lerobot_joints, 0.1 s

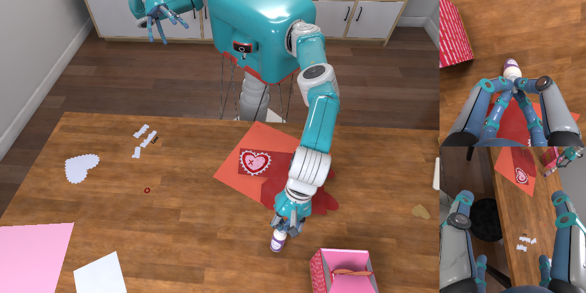R joints 72 41 -15 113 101 -88 82, 413 -68 275, 4 79 -62, 100 -2 4, 126, tips 0 -73 123, 72 0 123, 0 72 123, -72 0 123. L joints 97 69 -105 22 -60 81 -38, 575 661 131, 20 7 -98, 97 -18 19, 4, tips 0 12 121, 8 0 120, 0 -6 120, -8 0 121. Torso joints 276. Camera 858 776 811, -37 -48 -79, -77 64 -3
{"right_j1.pos": 72.1, "right_j2.pos": 41.1, "right_j3.pos": -15.1, "right_j4.pos": 113.3, "right_j5.pos": 100.7, "right_j6.pos": -88.2, "right_j7.pos": 82.5, "right_grip.pos": 100, "right_thumb_x.pos": 0.0, "right_thumb_y.pos": -72.5, "right_thumb_z.pos": 123.2, "right_index_x.pos": 72.4, "right_index_y.pos": 0.0, "right_index_z.pos": 123.3, "right_middle_x.pos": 0.0, "right_middle_y.pos": 72.4, "right_middle_z.pos": 123.3, "right_ring_x.pos": -72.4, "right_ring_y.pos": 0.0, "right_ring_z.pos": 123.3, "left_j1.pos": 97.1, "left_j2.pos": 68.9, "left_j3.pos": -104.6, "left_j4.pos": 22.4, "left_j5.pos": -59.9, "left_j6.pos": 80.8, "left_j7.pos": -38.0, "left_grip.pos": 3, "left_thumb_x.pos": 0.0, "left_thumb_y.pos": 11.8, "left_thumb_z.pos": 121.2, "left_index_x.pos": 7.5, "left_index_y.pos": 0.0, "left_index_z.pos": 120.5, "left_middle_x.pos": 0.0, "left_middle_y.pos": -5.8, "left_middle_z.pos": 120.2, "left_ring_x.pos": -8.2, "left_ring_y.pos": 0.0, "left_ring_z.pos": 120.6, "t1.pos": 276.2}

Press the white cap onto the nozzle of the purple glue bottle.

{"right_j1.pos": 72.1, "right_j2.pos": 41.1, "right_j3.pos": -15.1, "right_j4.pos": 113.2, "right_j5.pos": 100.6, "right_j6.pos": -88.2, "right_j7.pos": 82.4, "right_grip.pos": 100, "right_thumb_x.pos": 0.0, "right_thumb_y.pos": -72.5, "right_thumb_z.pos": 123.2, "right_index_x.pos": 72.3, "right_index_y.pos": 0.0, "right_index_z.pos": 123.3, "right_middle_x.pos": 0.0, "right_middle_y.pos": 72.3, "right_middle_z.pos": 123.3, "right_ring_x.pos": -72.3, "right_ring_y.pos": 0.0, "right_ring_z.pos": 123.3, "left_j1.pos": 96.6, "left_j2.pos": 68.4, "left_j3.pos": -104.5, "left_j4.pos": 21.7, "left_j5.pos": -59.8, "left_j6.pos": 80.6, "left_j7.pos": -38.4, "left_grip.pos": 5, "left_thumb_x.pos": 0.0, "left_thumb_y.pos": 13.4, "left_thumb_z.pos": 121.3, "left_index_x.pos": 9.0, "left_index_y.pos": 0.0, "left_index_z.pos": 120.4, "left_middle_x.pos": 0.0, "left_middle_y.pos": -7.4, "left_middle_z.pos": 120.2, "left_ring_x.pos": -9.8, "left_ring_y.pos": 0.0, "left_ring_z.pos": 120.6, "t1.pos": 276.1}
